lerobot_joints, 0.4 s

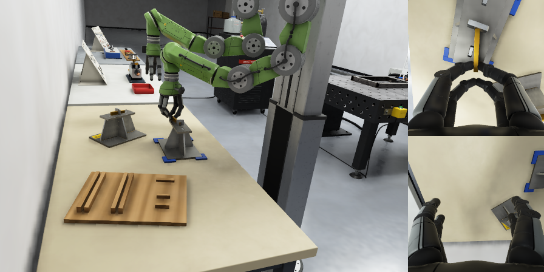R joints 28 -18 88 45 116 153 -2, 444 -391 236, 0 0 -100, 0 100 0, 126, tips 18 -74 147, 18 74 147, -18 74 147, -18 -74 147. L joints -43 2 46 58 127 137 8, 414 -108 121, -1 4 -100, 95 30 1, 1, tips 18 8 146, 18 -9 146, -18 -4 145, -18 5 145. Torso joints 814. Base. Camera 692 1121 539, -31 -88 -37, -95 30 8
{"right_j1.pos": 28.0, "right_j2.pos": -18.2, "right_j3.pos": 87.6, "right_j4.pos": 45.1, "right_j5.pos": 116.0, "right_j6.pos": 152.6, "right_j7.pos": -2.0, "right_grip.pos": 100, "right_thumb_x.pos": 18.4, "right_thumb_y.pos": -73.8, "right_thumb_z.pos": 146.7, "right_index_x.pos": 18.4, "right_index_y.pos": 73.7, "right_index_z.pos": 146.7, "right_middle_x.pos": -18.4, "right_middle_y.pos": 73.6, "right_middle_z.pos": 146.7, "right_ring_x.pos": -18.4, "right_ring_y.pos": -73.7, "right_ring_z.pos": 146.7, "left_j1.pos": -43.3, "left_j2.pos": 2.0, "left_j3.pos": 45.8, "left_j4.pos": 57.9, "left_j5.pos": 126.6, "left_j6.pos": 137.1, "left_j7.pos": 8.3, "left_grip.pos": 1, "left_thumb_x.pos": 18.0, "left_thumb_y.pos": 8.0, "left_thumb_z.pos": 146.0, "left_index_x.pos": 18.4, "left_index_y.pos": -9.3, "left_index_z.pos": 146.0, "left_middle_x.pos": -18.4, "left_middle_y.pos": -4.2, "left_middle_z.pos": 145.2, "left_ring_x.pos": -18.4, "left_ring_y.pos": 5.3, "left_ring_z.pos": 145.1, "t1.pos": 813.8, "forward.pos": 0.0, "left.pos": 0.0, "turn_left.pos": 0.0}

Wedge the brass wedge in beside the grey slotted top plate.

{"right_j1.pos": 28.0, "right_j2.pos": -18.3, "right_j3.pos": 87.6, "right_j4.pos": 45.2, "right_j5.pos": 115.9, "right_j6.pos": 152.6, "right_j7.pos": -2.0, "right_grip.pos": 100, "right_thumb_x.pos": 18.4, "right_thumb_y.pos": -73.8, "right_thumb_z.pos": 146.7, "right_index_x.pos": 18.4, "right_index_y.pos": 73.6, "right_index_z.pos": 146.7, "right_middle_x.pos": -18.4, "right_middle_y.pos": 73.6, "right_middle_z.pos": 146.7, "right_ring_x.pos": -18.4, "right_ring_y.pos": -73.6, "right_ring_z.pos": 146.7, "left_j1.pos": -44.3, "left_j2.pos": -0.3, "left_j3.pos": 48.0, "left_j4.pos": 58.0, "left_j5.pos": 126.4, "left_j6.pos": 137.2, "left_j7.pos": 1.0, "left_grip.pos": 0, "left_thumb_x.pos": 18.1, "left_thumb_y.pos": -16.6, "left_thumb_z.pos": 132.2, "left_index_x.pos": 18.4, "left_index_y.pos": 26.5, "left_index_z.pos": 123.2, "left_middle_x.pos": -18.4, "left_middle_y.pos": 28.7, "left_middle_z.pos": 123.0, "left_ring_x.pos": -18.4, "left_ring_y.pos": -26.1, "left_ring_z.pos": 123.7, "t1.pos": 813.8, "forward.pos": 0.0, "left.pos": 0.0, "turn_left.pos": 0.0}
